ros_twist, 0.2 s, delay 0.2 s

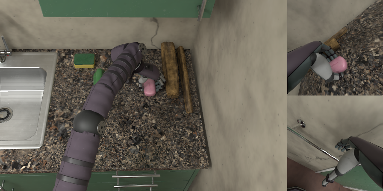R 481 91 268, 0 0 -100, 100 0 0, 114, tips 15 -24 137, 21 109 141, 4 109 141, -13 110 136, -28 111 118. L 369 841 20, 5 0 -100, -100 0 -5, 49, tips 15 -9 140, 21 -72 140, 4 -73 141, -13 -72 136, -27 -70 121. Camera 264 99 1102, 6 55 -84, 100 -4 4

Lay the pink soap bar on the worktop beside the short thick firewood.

right_twist: {linear: {x: 0.000, y: 0.000, z: 0.000}, angular: {x: 0.00, y: 0.00, z: 0.00}}
right_gripper: {position: 0.114}
right_thumb: {thumb_x: 0.000, thumb_y: 0.000, thumb_z: 0.000}
right_index: {index_x: 0.000, index_y: 0.000, index_z: 0.000}
right_middle: {middle_x: 0.000, middle_y: 0.000, middle_z: 0.000}
right_ring: {ring_x: 0.000, ring_y: 0.000, ring_z: 0.000}
right_little: {little_x: 0.000, little_y: 0.000, little_z: 0.000}
left_twist: {linear: {x: 0.000, y: 0.000, z: 0.000}, angular: {x: 0.00, y: 0.00, z: 0.00}}
left_gripper: {position: 0.058}
left_thumb: {thumb_x: 0.001, thumb_y: 0.024, thumb_z: 0.001}
left_index: {index_x: 0.000, index_y: -0.023, index_z: 0.002}
left_middle: {middle_x: 0.000, middle_y: -0.022, middle_z: 0.002}
left_ring: {ring_x: 0.000, ring_y: -0.023, ring_z: 0.001}
left_little: {little_x: 0.000, little_y: -0.025, little_z: 0.000}
